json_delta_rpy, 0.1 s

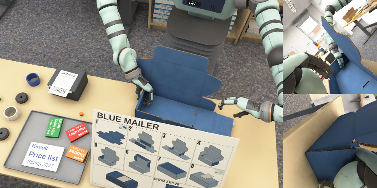R 665 -98 795, 50 5 -86, 3 100 8, 4, tips 13 27 104, 17 43 102, 5 45 100. L 664 214 923, -3 -42 -91, 7 90 -42, 49, tips 12 -9 104, 18 -70 105, 4 -70 105. Base. Camera 1193 69 1717, -52 -17 -84, -34 94 2

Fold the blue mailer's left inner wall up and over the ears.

{"right": {"position": {"x": 0.5, "y": 0.7, "z": 1.9}, "rotation": {"roll": 0.1, "pitch": 2.0, "yaw": 0.3}, "grip": 0.00}}
